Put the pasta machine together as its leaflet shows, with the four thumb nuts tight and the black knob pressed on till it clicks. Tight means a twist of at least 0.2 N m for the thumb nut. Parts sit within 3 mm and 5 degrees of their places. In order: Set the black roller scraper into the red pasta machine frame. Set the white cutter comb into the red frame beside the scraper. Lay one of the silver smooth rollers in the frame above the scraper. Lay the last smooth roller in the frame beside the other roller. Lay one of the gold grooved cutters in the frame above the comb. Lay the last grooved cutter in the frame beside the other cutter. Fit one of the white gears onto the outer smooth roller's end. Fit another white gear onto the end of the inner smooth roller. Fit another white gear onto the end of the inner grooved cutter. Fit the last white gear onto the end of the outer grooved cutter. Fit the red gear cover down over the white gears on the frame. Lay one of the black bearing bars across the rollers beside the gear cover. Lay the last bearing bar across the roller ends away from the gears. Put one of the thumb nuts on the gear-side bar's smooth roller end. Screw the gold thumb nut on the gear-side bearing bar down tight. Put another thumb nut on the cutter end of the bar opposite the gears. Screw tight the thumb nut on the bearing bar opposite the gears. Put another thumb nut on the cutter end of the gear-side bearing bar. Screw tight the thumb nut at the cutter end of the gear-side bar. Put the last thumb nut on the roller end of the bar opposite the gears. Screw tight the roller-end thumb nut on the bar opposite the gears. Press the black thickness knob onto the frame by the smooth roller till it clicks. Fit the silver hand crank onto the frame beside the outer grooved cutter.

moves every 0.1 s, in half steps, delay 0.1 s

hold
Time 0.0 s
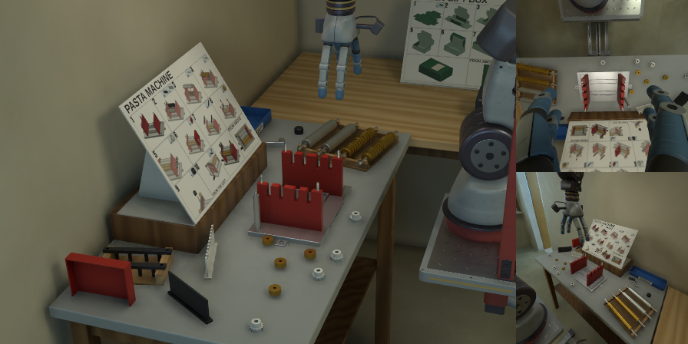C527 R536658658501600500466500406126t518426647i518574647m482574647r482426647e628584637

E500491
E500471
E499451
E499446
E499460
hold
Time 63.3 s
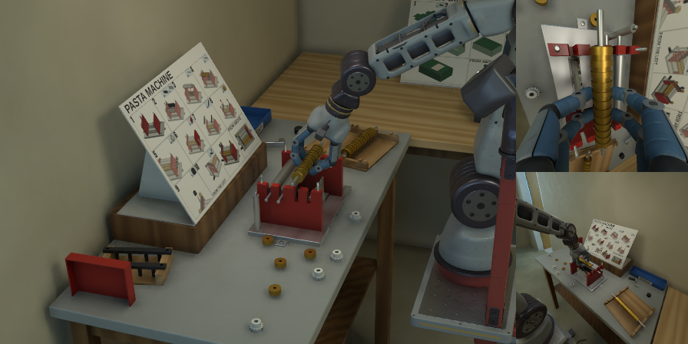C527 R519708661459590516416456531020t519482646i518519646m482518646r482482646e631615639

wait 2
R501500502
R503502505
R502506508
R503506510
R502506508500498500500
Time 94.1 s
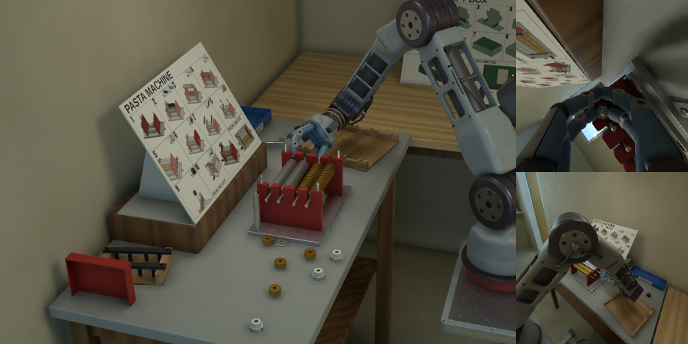C527 R511723697437525426554582482000t518494645i518504646m482516646r482486646e587637691

Rt500486502i500517502m500505501r500493501
Rt500489502m500506502r500492502
Rm500504501r500496501
Ri500503500
R501500502
R507498517501500502500
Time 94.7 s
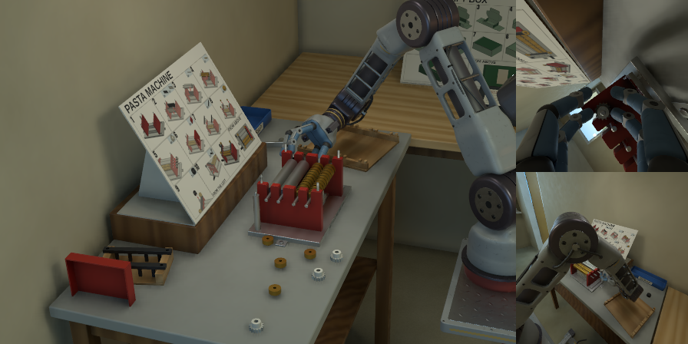C527 R511723697437525426554582482026t518479647i518521647m482522647r482479647e587637691

R513490531502498503500
R516468523508492507500
R513446502518484511500
R510428481524478514500
R507424468525476516500
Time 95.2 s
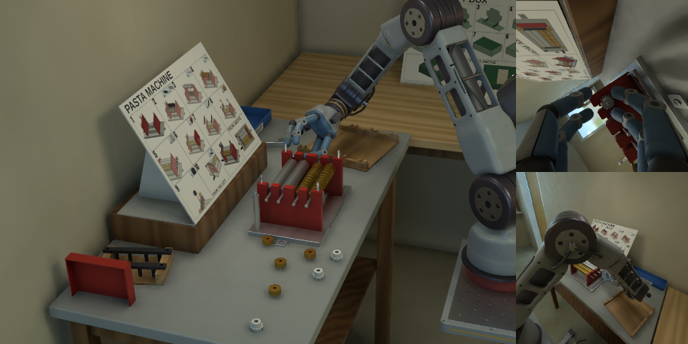C527 R514716700440527425551585490026t518479647i518521647m482522647r482479647e589635690

R505420460524476518500
R505422460524476518500
R507428457526476517500
R508434454526476517500
R508440449526476517500
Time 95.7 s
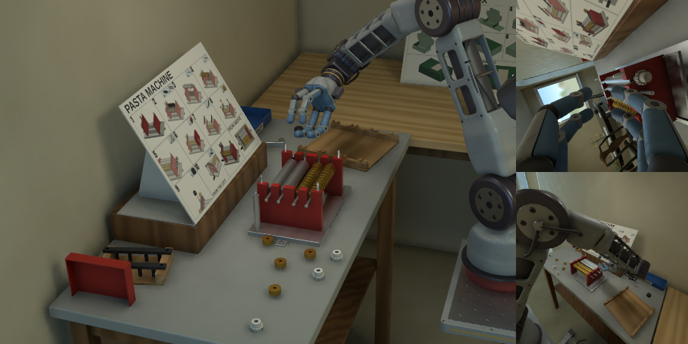C527 R516697690452537421536591520026t518479647i518521647m482522647r482479647e595626676

R508448445526476517500
R511456438526476517500
R511464436526476517500
R513472430524476518500
R513480426524476518500
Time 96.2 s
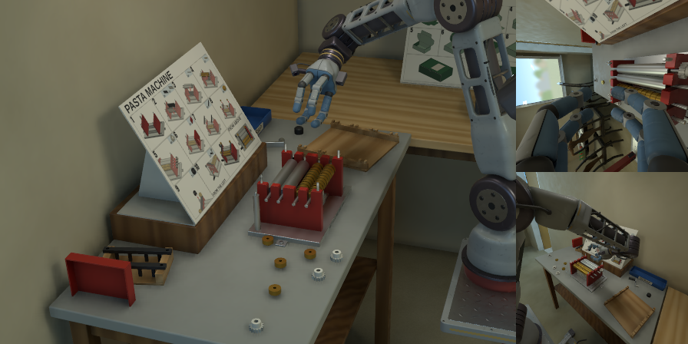C527 R519684674463551422512586550026t518479647i518521647m482522647r482479647e604618658

R514488420526476517500
R515494418526476517500
R514498416526476517500
R514502416526476517500
R514508420526476517500
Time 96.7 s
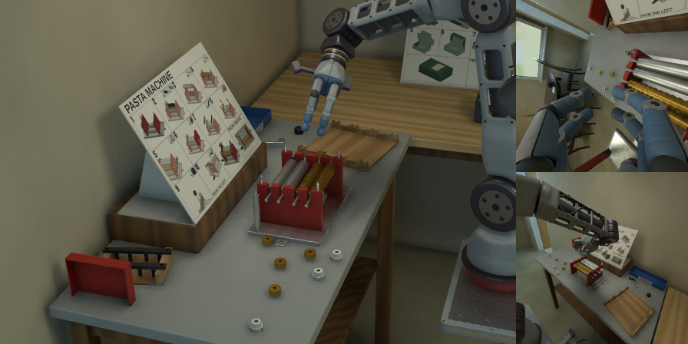C527 R522682655470562427489573567026t518479647i518521647m482522647r482479647e613615646

R514514425526476517500
R513522430526476517500
R512530433526476517500
R511540438526476517500
R510546441526476517500
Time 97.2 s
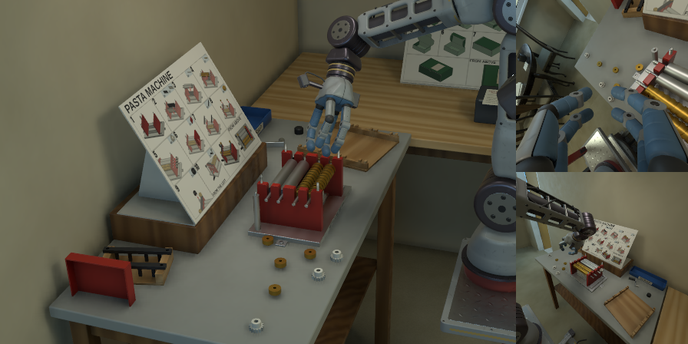C527 R526688634474575439461550577026t518479647i518521647m482522647r482479647e626613636

R510554446526476517500
R509562451526476517500
R509568456526476517500
R508572458526476517500
R507574459526478517500
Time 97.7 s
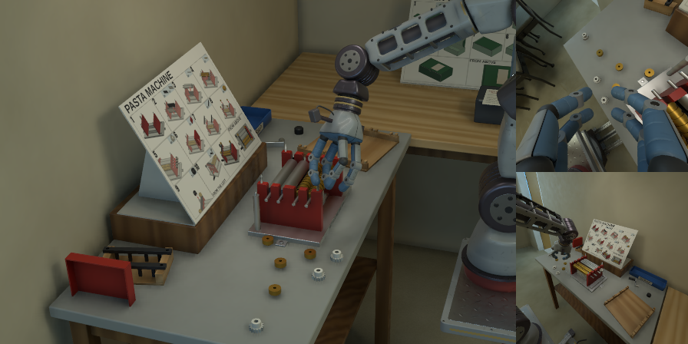C527 R529705621474584452438523575026t518479647i518521647m482522647r482479647e630614635

R508576461526478517500
R506576466522480515500
R506572474516484512500
R503558485508490507500
R503542494505496504500
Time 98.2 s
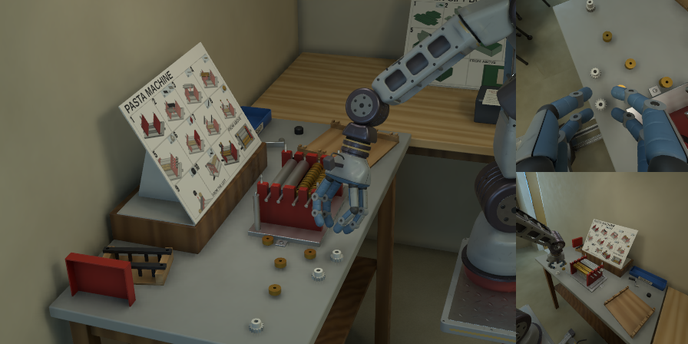C527 R530723614470588463425502566026t518479647i518521647m482522647r482479647e626613636

R501522497
R500508500
hold
hold
R499508498
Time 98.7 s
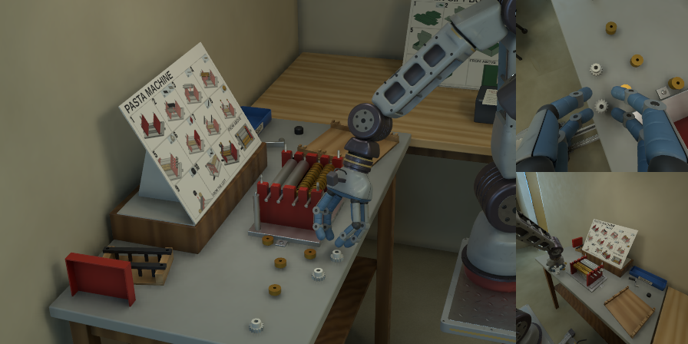C527 R530728613469588464423499564026t518479647i518521647m482522647r482479647e623613636

R497520495499500498500
R496530493
R496532493
R496528493
R497520495
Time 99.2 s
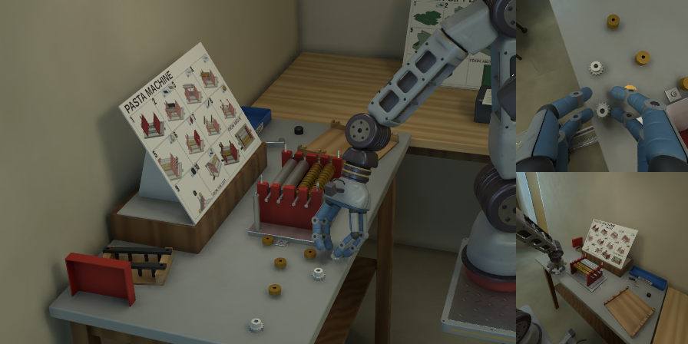C527 R529735611470588464423500564026t518479647i518521647m482522647r482479647e616614636

R499510498
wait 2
R500500500
Rt500502500i500498500m500498500r500502500
Rt500506500i500495500m500494500r500505500
R500498500r500505500
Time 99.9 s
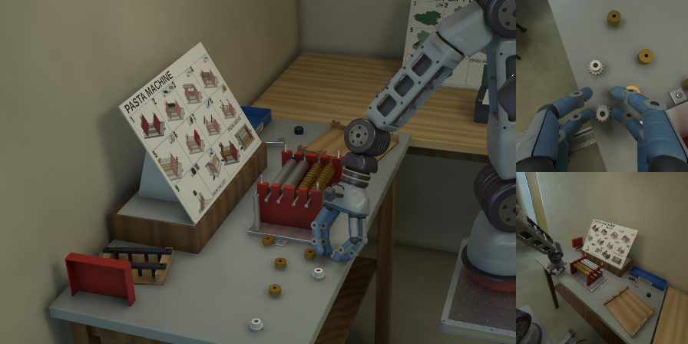C527 R529736611470588464423500564024t518480647i518520647m482521647r482479647e615614636

Rt500506500i500495500m500498500r500502500
R500502500t500506500i500495500m500500499r500500499
Rt500506500i500495500
Rt500506500i500495500
Rt500506500i500495500
